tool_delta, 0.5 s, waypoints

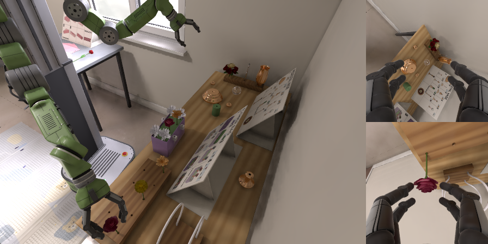R -209 644 205, 43 73 -52, 77 0 64, 52, tips 19 -34 147, 18 34 147, -18 34 146, -18 -34 146. L 50 440 1164, 64 74 18, 71 -67 21, 95, tips 18 56 147, 18 -55 147, -18 -55 147, -18 55 147. Base. Camera 1535, 1 70 71, 100 -2 0

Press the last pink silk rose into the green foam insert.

R503500505500500500496t500503500i500497500m500497500r500502500 L501500500500500500501t500500500i500499500m500500500r500500500 B500500500
